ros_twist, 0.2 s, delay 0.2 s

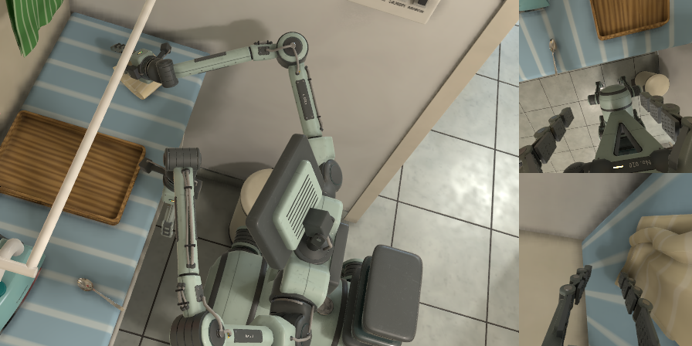R 719 -473 898, 69 -43 -58, -49 30 -82, 54. L 407 30 1081, 0 0 -100, 0 -100 0, 116. Camera 305 618 2393, -4 -49 -87, -96 -23 18

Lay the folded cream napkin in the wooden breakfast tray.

right_twist: {linear: {x: -0.100, y: 0.050, z: 0.093}, angular: {x: 0.00, y: 0.00, z: 0.00}}
right_gripper: {position: 0.054}
left_twist: {linear: {x: 0.000, y: 0.000, z: 0.000}, angular: {x: 0.00, y: 0.00, z: 0.00}}
left_gripper: {position: 0.116}
